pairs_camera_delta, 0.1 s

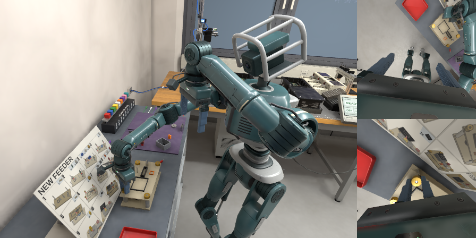R -229 297 969, -5 88 48, -66 -39 64, 24. L 43 1 724, -5 87 48, -41 -46 79, 110. Base. Camera 824, 5 -87 -48

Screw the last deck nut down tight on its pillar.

R: position x=+1 y=+0 z=+0 rotation rx=-0.9 ry=+22.8 rz=+12.5 grip=-6 | L: position x=+0 y=+0 z=+0 | base forward=+0 left=+0 turn_left=+0.0
